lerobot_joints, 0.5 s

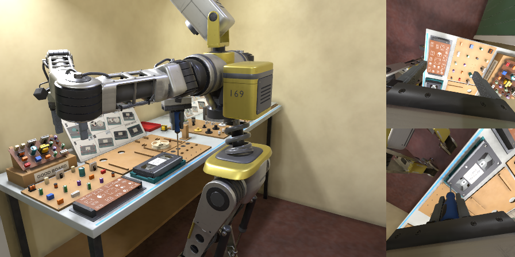R joints 86 17 -91 132 -95 91 -30, 238 -22 967, 1 0 -100, 58 82 1, 25. L joints 70 86 -58 119 95 -101 -58, 335 383 1043, 0 0 -100, 100 -1 0, 110. Torso joints 442. Base. Camera -421 881 1304, 52 -80 -30, -84 -54 -2
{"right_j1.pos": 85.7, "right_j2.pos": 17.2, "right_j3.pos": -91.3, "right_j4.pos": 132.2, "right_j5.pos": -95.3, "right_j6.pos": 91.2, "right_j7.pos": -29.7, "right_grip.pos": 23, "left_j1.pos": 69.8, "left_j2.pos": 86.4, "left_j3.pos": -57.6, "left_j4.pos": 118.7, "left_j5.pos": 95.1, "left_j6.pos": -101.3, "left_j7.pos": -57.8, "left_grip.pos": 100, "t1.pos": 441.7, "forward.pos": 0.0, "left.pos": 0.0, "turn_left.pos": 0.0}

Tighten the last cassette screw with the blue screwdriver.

{"right_j1.pos": 88.5, "right_j2.pos": 16.8, "right_j3.pos": -93.3, "right_j4.pos": 132.1, "right_j5.pos": -94.4, "right_j6.pos": 88.7, "right_j7.pos": -97.1, "right_grip.pos": 14, "left_j1.pos": 69.9, "left_j2.pos": 86.3, "left_j3.pos": -57.5, "left_j4.pos": 118.7, "left_j5.pos": 95.1, "left_j6.pos": -101.5, "left_j7.pos": -57.8, "left_grip.pos": 100, "t1.pos": 441.0, "forward.pos": 0.0, "left.pos": 0.0, "turn_left.pos": 0.0}
